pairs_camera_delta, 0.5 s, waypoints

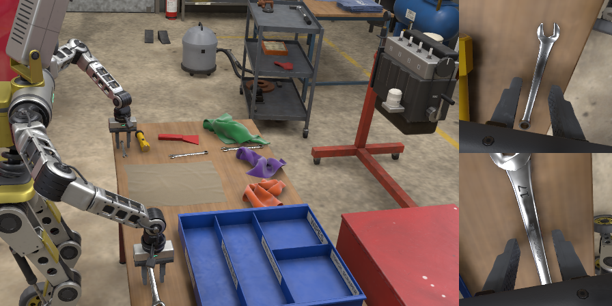R -225 371 1576, -7 87 48, -96 7 -27, 39. L -451 -34 2261, -8 87 49, -96 7 -28, 32. Base. Camera 1130, 7 -87 -49

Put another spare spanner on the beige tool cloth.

R: position x=+0 y=+7 z=+2 rotation rx=-0.1 ry=+0.2 rz=+0.2 | L: position x=+1 y=+6 z=+2 rotation rx=+0.1 ry=+0.3 rz=-0.1 | base forward=+0 left=+0 turn_left=+0.0
